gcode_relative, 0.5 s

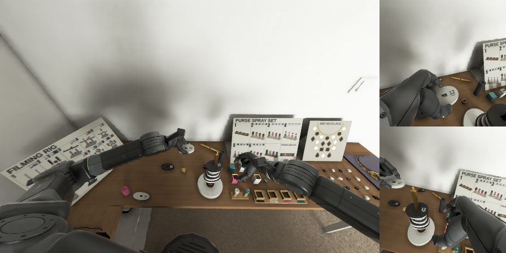R 400 -101 1001, -6 46 -89, 99 12 0, 43, tips 15 7 125, 15 86 125, 7 44 74, -10 40 66, -22 39 59. L 447 144 1009, 18 -50 -85, -94 -33 0, 30, tips 15 -16 125, 14 -76 125, 6 -45 63, -10 -42 56, -22 -42 51. Base. Head 15 42. Camera 72 22 1496, 72 20 -66, 26 -97 0

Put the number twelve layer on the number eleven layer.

T1 G91 G1 X0.2 Y-0.4 Z-0.1
T2 G91 G1 X-28.6 Y-72.1 Z67.2 A-0.1 B-0.2 C1.5 S14.5
